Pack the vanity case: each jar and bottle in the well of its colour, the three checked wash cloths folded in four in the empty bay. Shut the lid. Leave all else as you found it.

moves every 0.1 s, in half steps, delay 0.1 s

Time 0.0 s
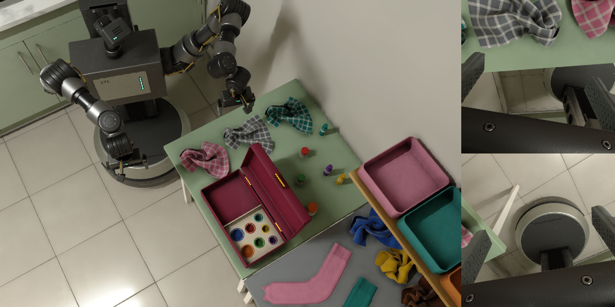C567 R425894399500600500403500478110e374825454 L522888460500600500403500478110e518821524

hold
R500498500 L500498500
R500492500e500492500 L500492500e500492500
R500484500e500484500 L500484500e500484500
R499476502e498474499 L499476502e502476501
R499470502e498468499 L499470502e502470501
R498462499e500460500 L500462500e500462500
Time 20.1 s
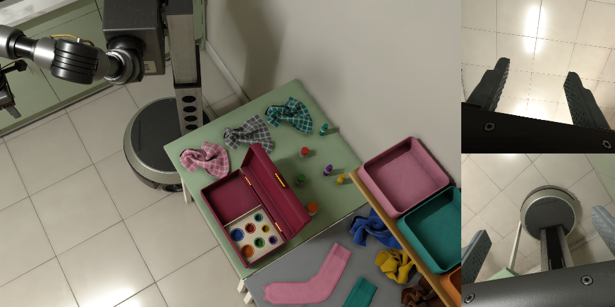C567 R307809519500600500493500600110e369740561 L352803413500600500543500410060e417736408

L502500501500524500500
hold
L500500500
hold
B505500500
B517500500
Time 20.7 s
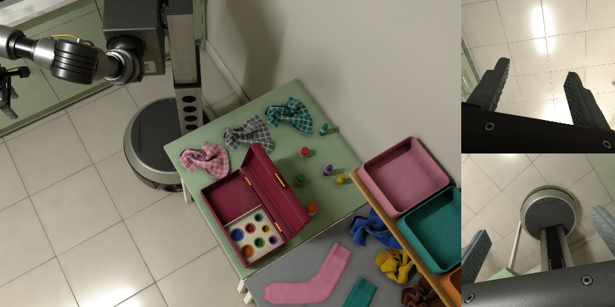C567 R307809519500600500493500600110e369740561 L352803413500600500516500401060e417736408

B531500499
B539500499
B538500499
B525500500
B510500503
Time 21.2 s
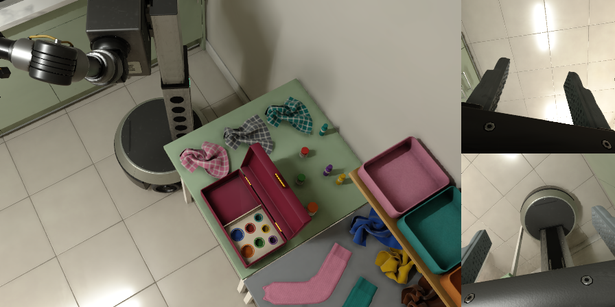C567 R291810518500600500493500600110e354740560 L336804412500600500516500401060e402736407

B501500516
L534490504499500504500 B499500534
R526490498 L527494499 B499500550
B499500560
R481512492 B500500564
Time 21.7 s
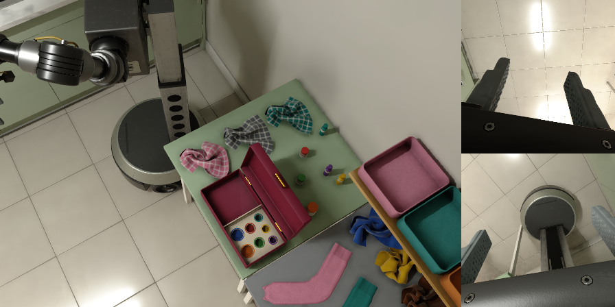C567 R293808507499600500484500599110e349739553 L347802406499600500524500403060e410736405

B501500560
R494502501 B501500549
B500500535
R511492508 B498500516
R502498508 L501496506 B491500503
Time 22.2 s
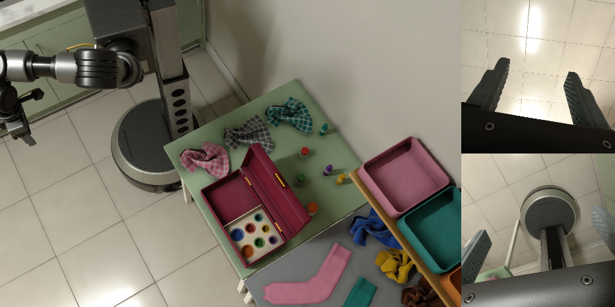C567 R296810480500600500465500594110e344740537 L369804391500600500543500410060e433736404

L491500503 B478500498
R495502504 B463500499
B452500500
B448500500
B451500500
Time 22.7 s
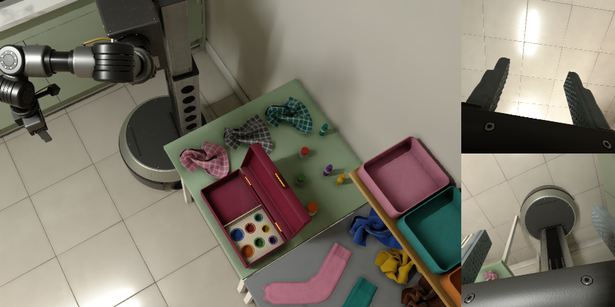C567 R307811484501600500465500594110e358740542 L380804395501600500543500410060e447736409

B461500500
B477500500
B493500502
B500500510
B501500523
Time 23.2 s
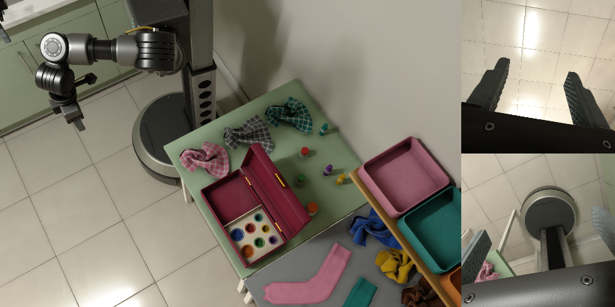C567 R327809491499600500465500594110e373739548 L400803402499600500543500410060e463736415

B500500537
R517492500 L518496503 B500500548
L514498500 B500500558
B500500566
B500500572
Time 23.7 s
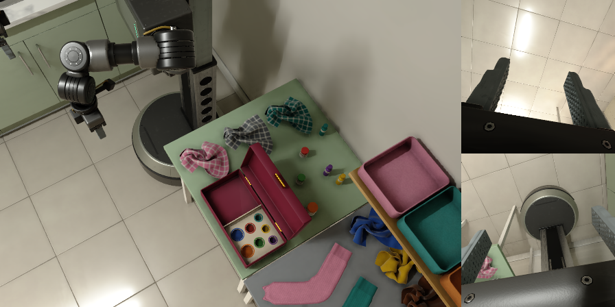C567 R334809473500600500452500588110e372740536 L419803396500600500556500417060e480736417

R496502499 L496500499 B500500576
R503498499 B500500576
B500500577
B500500574
B500500569
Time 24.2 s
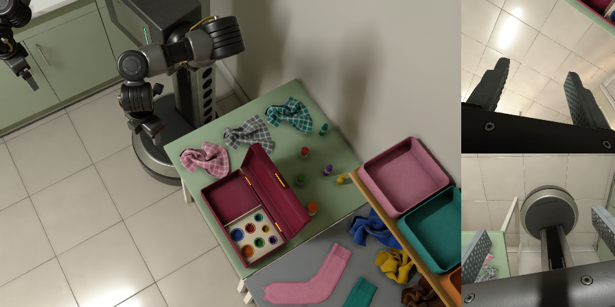C567 R355809441500600500430500571110e375740514 L458803391500600500577500436060e511736429

B500500560
B500500552
R495500504 B500500542
B500500530
L497500501 B500500516
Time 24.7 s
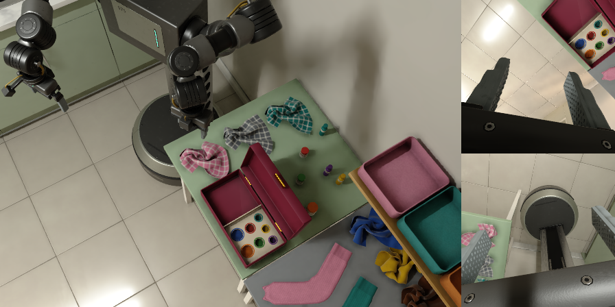C567 R376809423500600500417500555110e381740497 L487803395500600500588500452060e532736444

R496500502 L493500500
hold
hold
hold
hold
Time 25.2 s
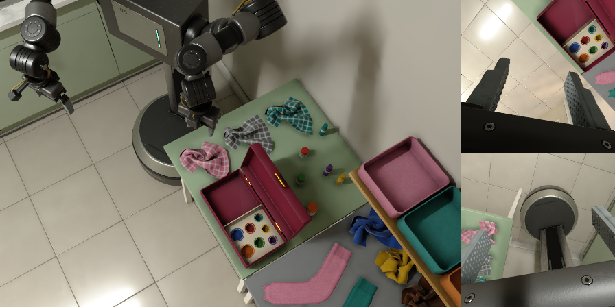C567 R380809421500600500414500552110e382740495 L492803396500600500590500456060e534736446

L504500501
hold
hold
hold
L506504502500502500500
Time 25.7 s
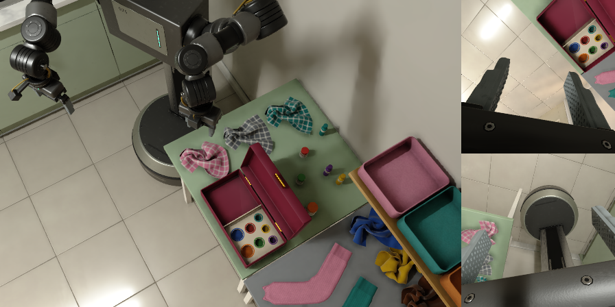C567 R380809421500600500415500552110e382740496 L492803396500600500590500456060e534736446

L518510503501504498503
L535520505503508499500
L549528507503512499497
L565538511504516498500
L577546515505518496493e541512519
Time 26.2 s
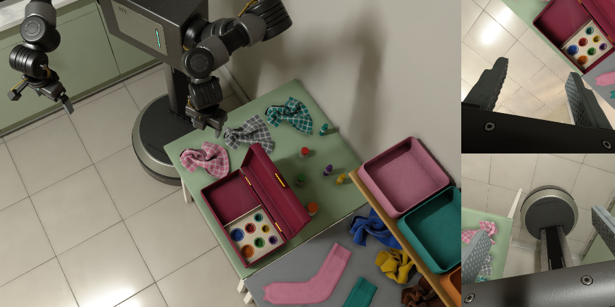C567 R380809421500600500415500552110e382740496 L498807397500600501587500451063e539738446

L585550515506520495500e538512522
L587550514506522495500
L590550514506522495500
L589550513505522496497e541522514
L589552513503522495500e537520516
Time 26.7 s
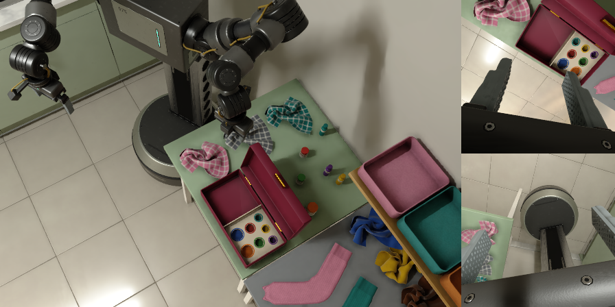C567 R380809421500600500415500552110e382740496 L520820401505600506577500436056e551743450

L589552516505522493500e534520514
L589552516505520493500e520510516
L589550513505520493497e519508515
L589550513503522492500e524516512
L589550513503522492500
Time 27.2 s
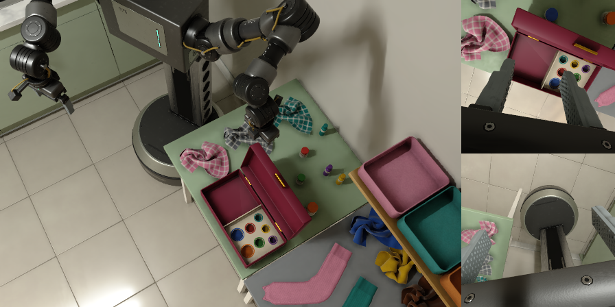C567 R380809421500600500415500552110e382740496 L543833404510599509563501423050e559747454

L590552514503522492500
L591552512505522493497
L590550511503522492507
L590550511503520492500
L589552513503520492500
